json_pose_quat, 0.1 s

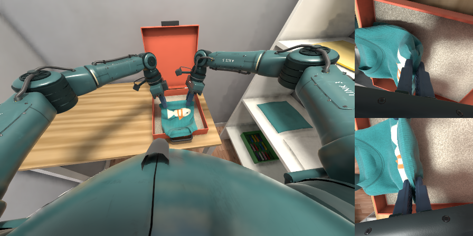R 515 -116 109, -22 29 -93, 97 6 -21, 8. L 517 -2 109, -23 -25 -94, 97 -6 -22, 7. Base. Camera 103 -9 539, 60 -8 -80, -13 -99 0
{"right": {"position": [0.515, -0.116, 0.109], "rotation": [0.183, -0.685, -0.705, -0.026], "gripper": 0.008}, "left": {"position": [0.517, -0.002, 0.109], "rotation": [0.009, 0.708, 0.685, -0.172], "gripper": 0.007}, "base": [0.000, 0.000, 0.000]}

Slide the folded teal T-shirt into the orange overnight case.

{"right": {"position": [0.526, -0.117, 0.098], "rotation": [0.172, -0.688, -0.704, -0.034], "gripper": 0.006}, "left": {"position": [0.527, -0.002, 0.099], "rotation": [0.024, 0.708, 0.687, -0.161], "gripper": 0.005}}
